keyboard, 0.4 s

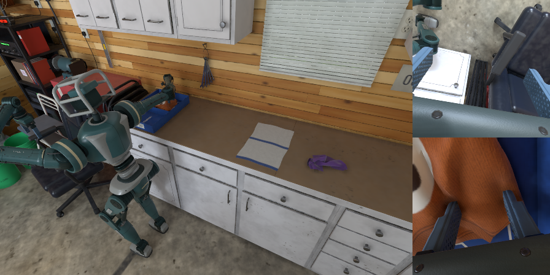R -354 957 1722, -1 100 0, 48 1 88, 52. L -1048 749 1028, 1 100 2, -89 0 46, 110. Base. Camera 984, -3 63 78, 100 5 0

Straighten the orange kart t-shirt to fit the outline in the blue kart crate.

R> r5 w1 k1 x3
